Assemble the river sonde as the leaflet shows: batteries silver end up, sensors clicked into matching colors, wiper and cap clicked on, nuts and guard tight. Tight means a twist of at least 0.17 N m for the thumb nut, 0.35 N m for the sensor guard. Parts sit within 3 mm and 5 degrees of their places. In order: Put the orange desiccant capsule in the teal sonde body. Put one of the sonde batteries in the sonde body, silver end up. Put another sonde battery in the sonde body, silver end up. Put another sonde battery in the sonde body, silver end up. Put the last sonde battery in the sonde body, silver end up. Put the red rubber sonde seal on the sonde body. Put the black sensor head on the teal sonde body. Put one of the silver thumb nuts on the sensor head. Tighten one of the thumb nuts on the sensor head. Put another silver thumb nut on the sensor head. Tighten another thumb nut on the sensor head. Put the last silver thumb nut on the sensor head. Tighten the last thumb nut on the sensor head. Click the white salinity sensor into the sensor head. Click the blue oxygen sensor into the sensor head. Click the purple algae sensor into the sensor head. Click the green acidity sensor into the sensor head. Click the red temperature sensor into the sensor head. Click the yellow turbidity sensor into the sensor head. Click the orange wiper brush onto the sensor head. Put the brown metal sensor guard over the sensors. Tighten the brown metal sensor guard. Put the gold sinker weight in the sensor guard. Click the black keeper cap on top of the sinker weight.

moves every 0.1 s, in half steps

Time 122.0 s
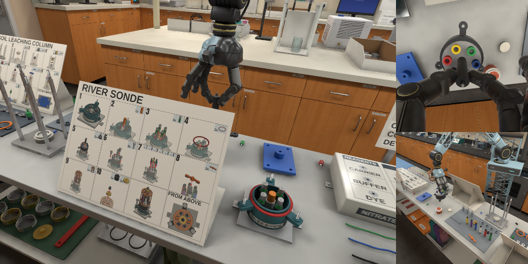C530 R521560416499600500416499554014t500481675i530596676m500518678r470595676e476420335

R526480496500534500500
R525484493500534500500
R525486493500534500500
R526486494500534500500
R526484494500534500500
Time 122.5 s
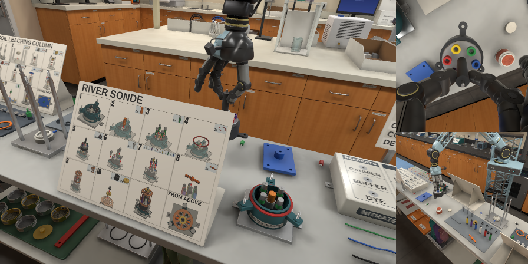C530 R527557414499600501435499576014t500481675i530596676m500518678r470595676e476420336

R524484495500534500500
R525486493501536498500
R525488491501536498500
R524488490500534500500
R524488490500534500500
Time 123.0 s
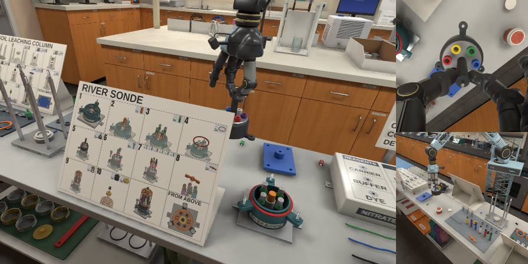C530 R534554412500600501465499594014t500481675i530596676m500518678r470595676e475420336

R524488488500534500500
R522488488500534500500
R523490486500534500500
R524492484500534500500
R525494482500534500500
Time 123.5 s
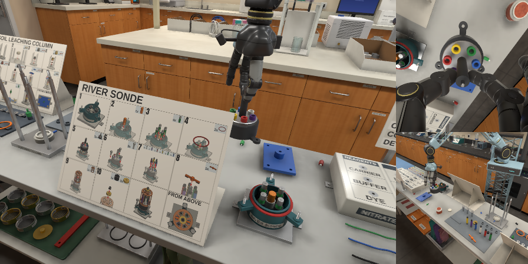C530 R541552409500600501496499600014t500481675i530596676m500518678r470595676e474420337

R524494480501534498500
R524494480501536498500
R522494479500536500500
R523496477500534500500
R523498477500534500500
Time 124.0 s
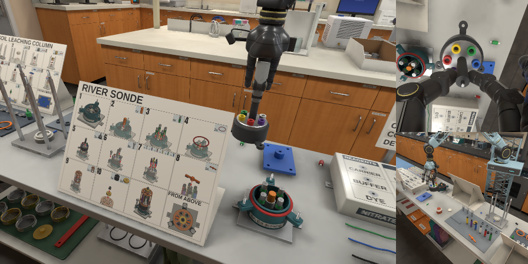C530 R547552403501600501528498596014t500481675i530596676m500518678r470595676e474419337

R523496477500534500500
R521496476500534500500
R522498474500534500500
R522498474500534500500
R524496473498534499500
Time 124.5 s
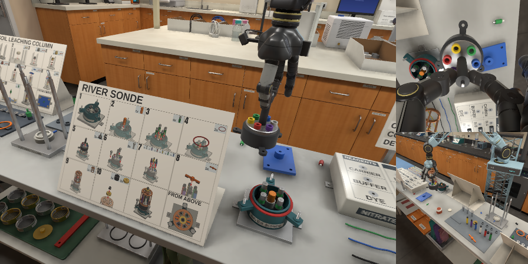C530 R553552396501600501557499582014t500481675i530596676m500518678r470595676e474420337

R522496474498534499500
R520498474501534498500
R518498473501534498500
R519496471500536500500
R516496472500536500500
